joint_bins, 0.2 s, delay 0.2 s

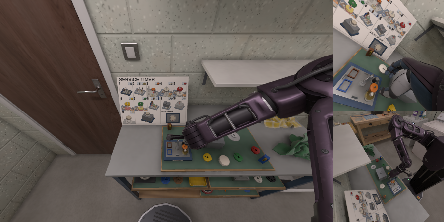R joints 115 14 -131 130 50 -66 127, 420 -6 125, 0 0 -100, 100 2 0, 32, tips 13 17 105, 20 61 106, 5 62 105, -9 34 55, -18 32 50. Torso joints 709. Base. Camera 130 19 574, 70 17 -70, 23 -97 0

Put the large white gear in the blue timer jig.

134 123 107 87 164 205 37 104 128 128 128 128 128 128 128 128 128 128 128 128 128 128 128 128 128 128 128
